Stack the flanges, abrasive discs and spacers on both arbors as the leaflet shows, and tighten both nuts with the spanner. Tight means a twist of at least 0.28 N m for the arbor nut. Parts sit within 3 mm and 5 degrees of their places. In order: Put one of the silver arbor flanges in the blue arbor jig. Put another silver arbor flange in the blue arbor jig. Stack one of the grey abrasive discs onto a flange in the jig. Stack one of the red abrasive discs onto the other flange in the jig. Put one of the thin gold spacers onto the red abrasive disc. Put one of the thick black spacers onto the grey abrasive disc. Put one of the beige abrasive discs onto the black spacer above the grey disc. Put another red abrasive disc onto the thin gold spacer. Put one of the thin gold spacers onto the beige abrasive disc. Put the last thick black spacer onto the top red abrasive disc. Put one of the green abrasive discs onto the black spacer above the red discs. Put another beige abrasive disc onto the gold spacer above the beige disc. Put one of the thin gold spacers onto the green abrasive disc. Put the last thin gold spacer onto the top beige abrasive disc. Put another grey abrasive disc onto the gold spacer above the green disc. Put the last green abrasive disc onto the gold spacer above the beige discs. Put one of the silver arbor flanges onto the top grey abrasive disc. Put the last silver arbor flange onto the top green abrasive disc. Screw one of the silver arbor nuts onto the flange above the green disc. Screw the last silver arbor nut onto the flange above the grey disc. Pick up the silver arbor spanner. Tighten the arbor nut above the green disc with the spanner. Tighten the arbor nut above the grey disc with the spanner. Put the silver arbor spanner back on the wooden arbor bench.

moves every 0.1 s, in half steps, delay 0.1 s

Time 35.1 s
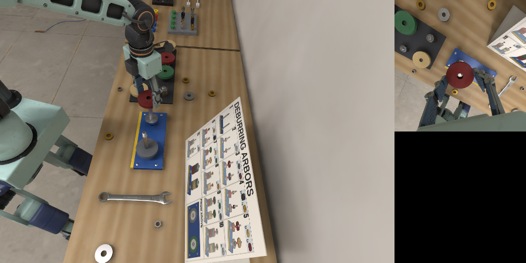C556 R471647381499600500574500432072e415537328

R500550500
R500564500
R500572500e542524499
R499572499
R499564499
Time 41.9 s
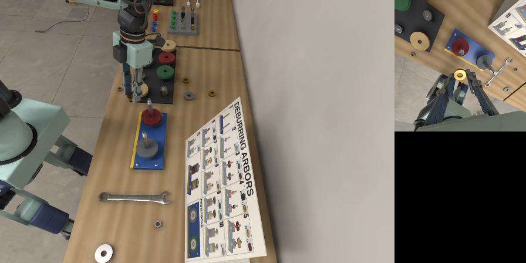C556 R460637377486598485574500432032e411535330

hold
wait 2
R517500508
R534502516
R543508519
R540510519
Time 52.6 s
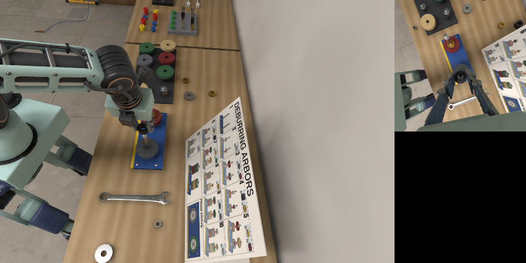C556 R472643348502597525600500491032e399544289

R500540500e520512491
R500554500
R500568500500500500500
R499576499
R499572499
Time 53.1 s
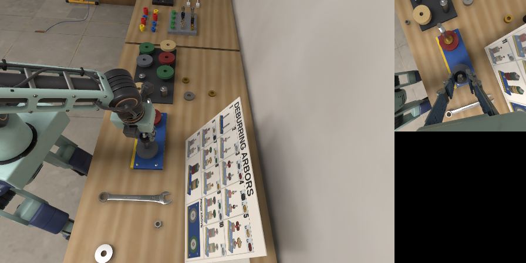C556 R472658348502597526600500491032e407549287

R499552499
R499528499
hold
R499502499
hold
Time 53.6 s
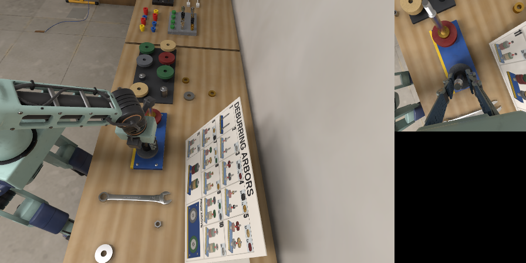C556 R472667348502597525600500491032e411551287

hold
R499500499500500500517
hold
hold
hold
hold
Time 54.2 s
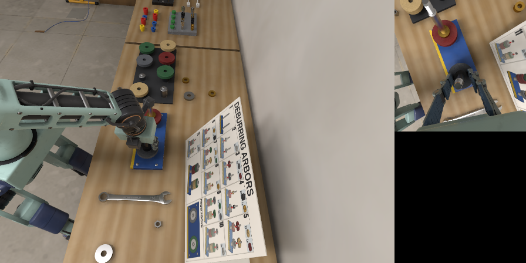C556 R471668348502597525600500491049e411551287

hold
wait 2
R500470500
R500438500499500501500
R500412500496504501500
R499404507494508500500e454464528
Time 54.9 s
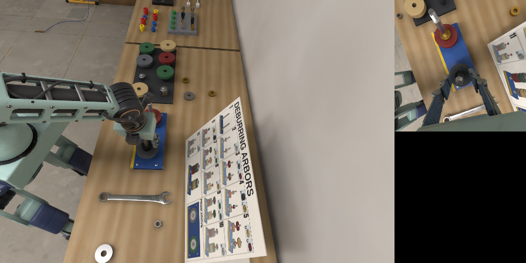C556 R472656348502597523599500490049e405546290

R489412537493508502500
R481434571493508502500
R476458597493508502500
R471478605492508503500
R472492604494508503500
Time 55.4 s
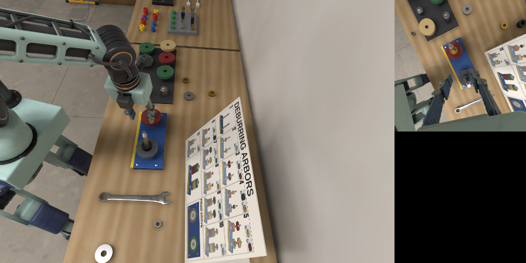C556 R468641364503599516599499483049e400536307

R472500607494508503540
R472508607494508503540
R474516605493506502540
R472524604494506500540
R472532601496508501529
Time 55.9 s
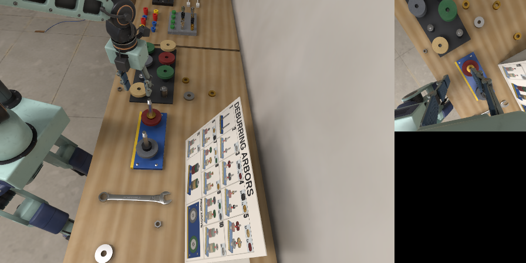C556 R461642392502600508597500476078e411536326

R473542597496508501500e568530560
R475554592493508502500
R477568581493508502500
R481578568496506501500
R489576543497504500500
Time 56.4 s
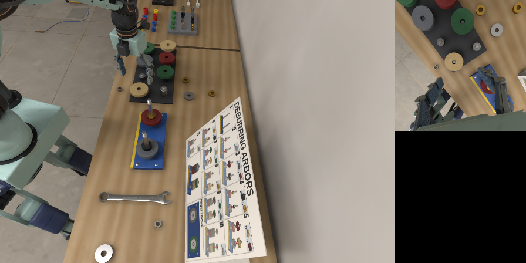C556 R454657416500600501595500468100e429546345

R493564521499504501500
R496536507
R500510500501500499500
hold
R500500500
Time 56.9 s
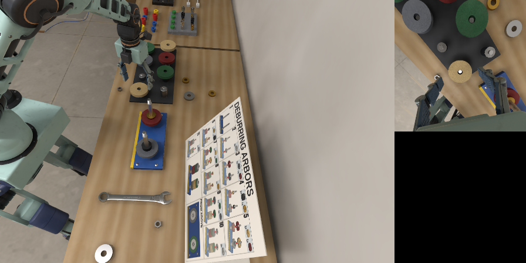C556 R453668421500600500594500466100e433550350

hold
hold
hold
R500518500
R500538500
R499544501
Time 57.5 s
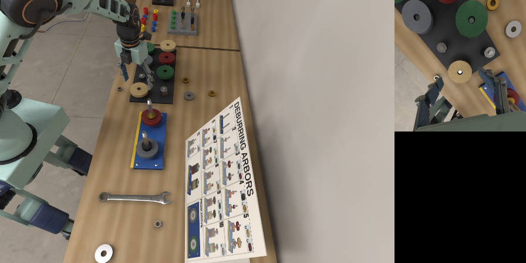C556 R453671421500600500594500466100e435552351

R499536501
R499520499
hold
R500500500
R500500500500500500464
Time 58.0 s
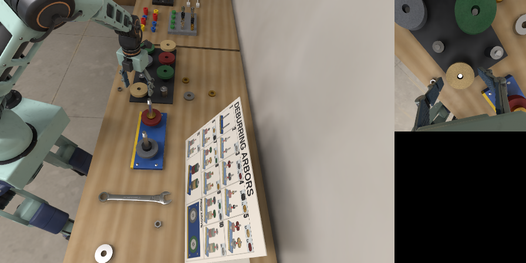C556 R453677421500600500594500466100e436554353

R500500500
hold
hold
hold
hold
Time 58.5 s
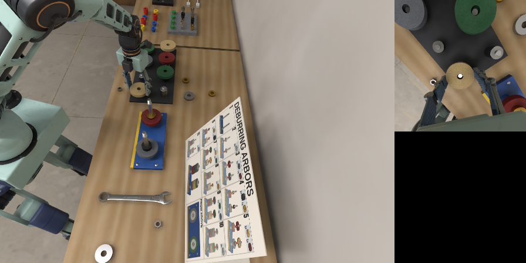C556 R453677421500600500594500466074e436554353

hold
hold
R500468500e494490486
R501436499
R504412487
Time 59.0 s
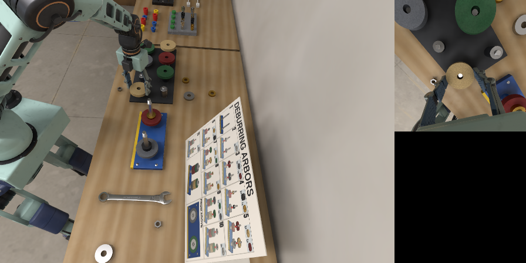C556 R453672421500600500594500466073e434551350

R508406474
R513410455
R517420436
R521436420
R524446409e448470441
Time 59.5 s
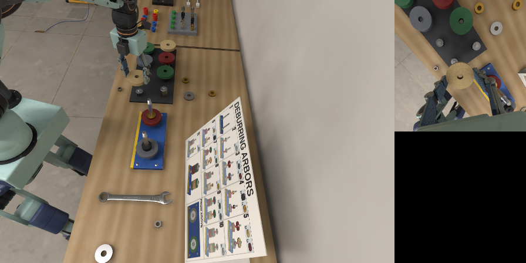C556 R456649409501600501594500466073e420539336

R527458403
R528468399
R527476398
R528480399
R527484398
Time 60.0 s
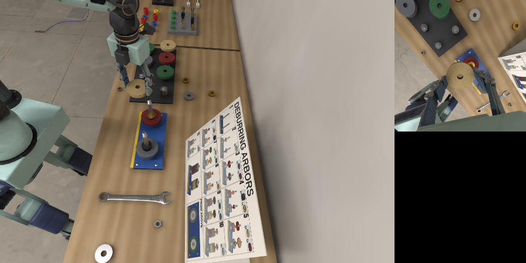C556 R463640382500600501594500466073e404533325

R528490399e466494478
R523494413e478498479
R517498436
R509498464
R503500489
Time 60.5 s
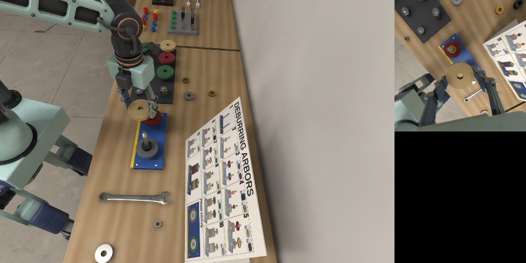C556 R469637360499600501594501466073e398532320

hold
hold
hold
hold
hold
R505500483
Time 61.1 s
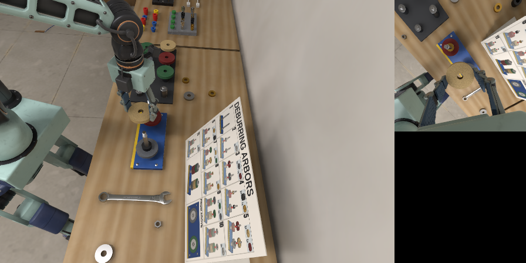C556 R469637360500600500594500466073e398532321

R509502464
R512504456
R511510457
R509518464499500499500
R507524473
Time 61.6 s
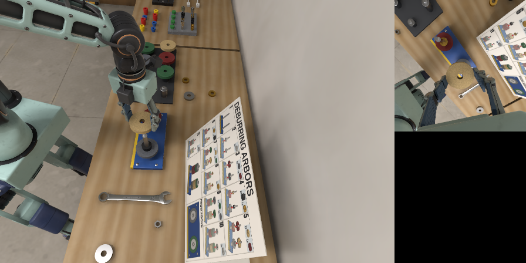C556 R471640349500600500594500466073e398533317

R504528487
R501532496
R501534499
R500536500
R500544500
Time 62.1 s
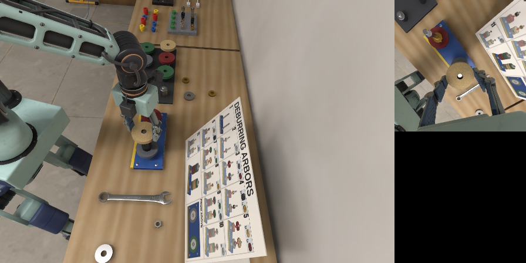C556 R472649347500600500594500466073e403535314

R500554500
R500562500
R500560500
R499542499
R499524499e515510490
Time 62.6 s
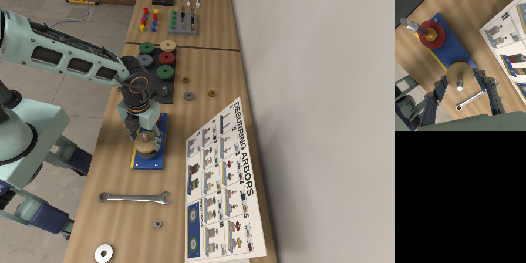C556 R472663348500600500594500466073e413540311

R500510500
hold
hold
R500502500500500500518
hold
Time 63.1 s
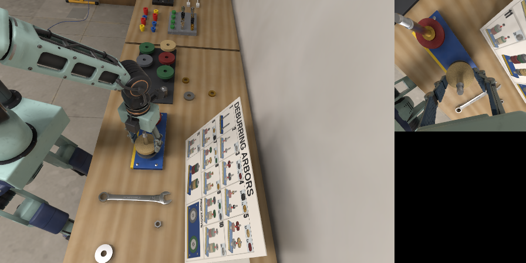C556 R472665348500600500594500466075e414540310

hold
hold
hold
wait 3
R502478510
R500458525
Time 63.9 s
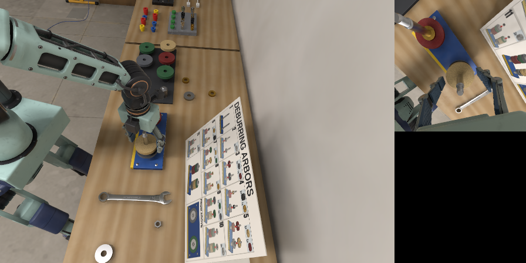C556 R472663348500600500594500466092e413540311

R502460558
R503476589
R505486605
R503490603
R503494603
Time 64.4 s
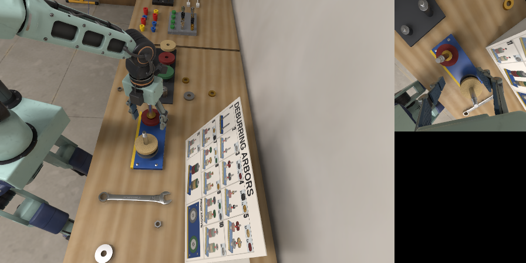C556 R473656371500600499594500466091e418540320

R505494605
R505496605e547526543
R505498605
R505498602
R503498603503500500508
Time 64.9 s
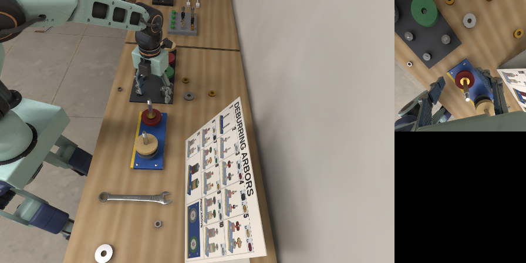C556 R474655399500600499594500466092e431547334

R503500606
R505502605
R503502603
R503502603
R505504602e523548575
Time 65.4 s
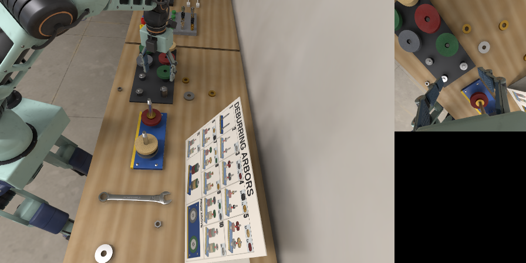C556 R476655428499600500594501466100e440557353

R505506605e520554577
R503508603
R503510603
R505514602
R505520599
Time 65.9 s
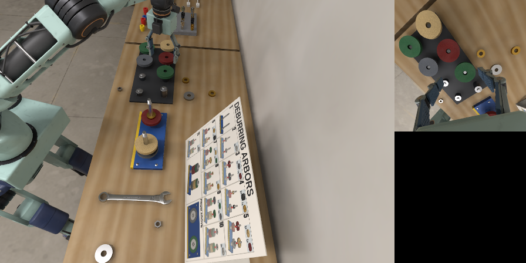C556 R477658456499600500594501466100e442574377

R503526578
R502528555
R505518527
hold
hold
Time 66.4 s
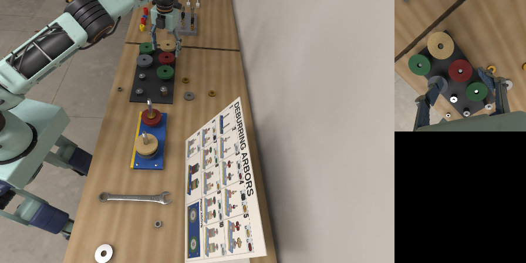C556 R478663469499600500594500466100e439586390

R500498500
hold
hold
hold
R501518501
R500536503
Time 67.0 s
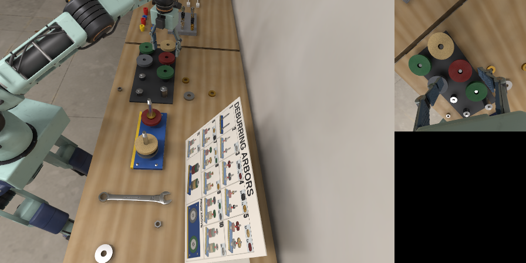C556 R478663469500600500594500466100e440586390

R500544503
R501536501
R500520500
hold
hold
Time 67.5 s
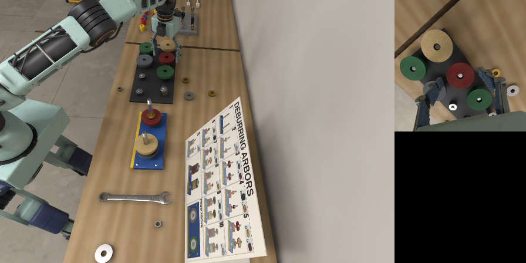C556 R478671469500600500594500466100e441589391

R500500500500500500464
hold
R500500500
hold
hold
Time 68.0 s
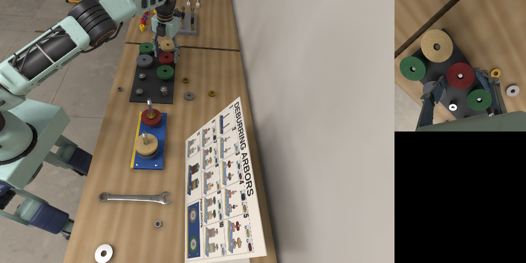C556 R478671469500600500594500466074e441589391

hold
hold
hold
hold
hold
R500474500
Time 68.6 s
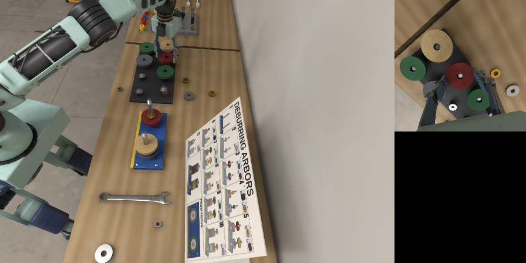C556 R478671469500600500594500466073e441589391

R500446497
R500424480
R498422459e506444456
R496430435e512430430
R493446418e508426419
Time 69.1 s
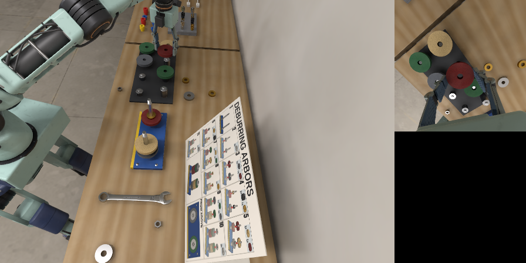C556 R478655463501600501594500466073e441575381

R493456410e503428414
R494464405
R494470403
R494474403
R494476403
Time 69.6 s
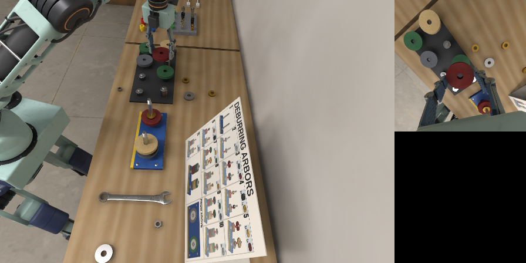C556 R476645438501600501594500466073e438556357

R494478400
R493480398e469458426
R494484400
R494486400
R493486404
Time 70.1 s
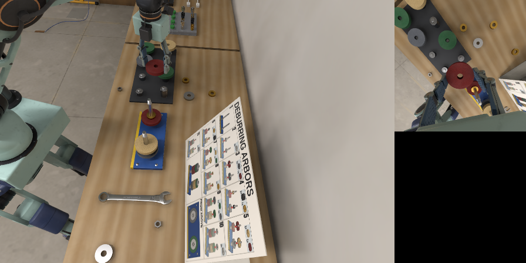C556 R473639410501600501594500466073e427544337

R494490417
R497494436
R498498468
R498498490
hold
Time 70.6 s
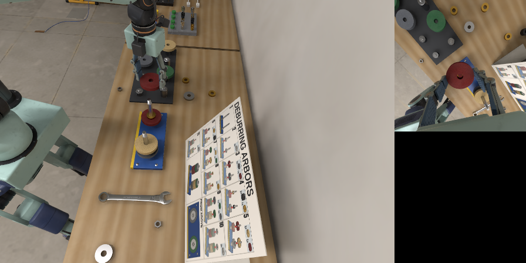C556 R472637394500600501594500466073e418539330

hold
hold
hold
hold
R500502472
R499506446e475490474
